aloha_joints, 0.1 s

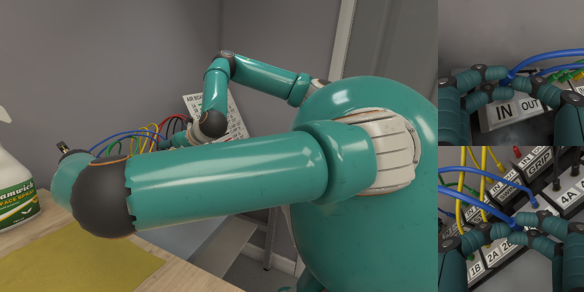R joints 123 35 -101 118 -122 101 78, 506 -73 974, 73 -36 -58, -65 -64 -41, 0, tips 0 -8 129, 12 12 131, -12 2 129. L joints 90 50 -78 74 -79 14 -80, 724 49 936, 61 -65 -45, -54 -76 37, 0, tips 0 8 131, 12 -11 133, -12 -3 127. Torso joints 442. Base. Camera 176 593 1262, 23 -92 -33, -97 -25 3
[1.577, 0.875, -1.368, 1.289, -1.381, 0.239, -1.392, 0.00, 0.000, 0.008, 0.131, 0.012, -0.011, 0.133, -0.012, -0.003, 0.127, 2.145, 0.608, -1.765, 2.058, -2.136, 1.761, 1.357, 0.00, 0.000, -0.008, 0.129, 0.012, 0.012, 0.131, -0.012, 0.002, 0.129, 0.442, 0.000, 0.000, 0.000]

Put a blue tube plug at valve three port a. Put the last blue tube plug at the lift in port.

[1.563, 0.869, -1.355, 1.278, -1.371, 0.243, -1.415, 0.00, 0.000, -0.001, 0.123, 0.012, 0.001, 0.126, -0.012, -0.004, 0.127, 2.145, 0.608, -1.765, 2.058, -2.137, 1.761, 1.357, 0.00, 0.000, 0.000, 0.125, 0.012, -0.007, 0.117, -0.012, 0.010, 0.135, 0.442, 0.000, 0.000, 0.000]
